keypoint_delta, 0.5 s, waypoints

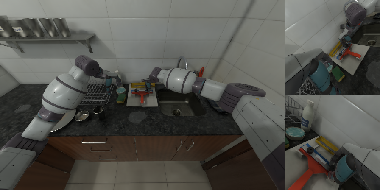R 56 569 706, 0 100 -1, -18 1 98, 18, tips 21 40 152, 33 78 154, 9 78 154. L -208 429 546, 0 100 0, -41 0 -91, 86, tips 21 -5 153, 30 -111 155, 6 -112 154. Base. Head 0 42. Camera 644, 0 67 74, 100 0 0

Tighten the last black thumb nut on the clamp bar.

R497499500478500519521499481t501511497i499495498m500495498 L499500500499500495501500504t500500500i500500500m500500500 B499500500
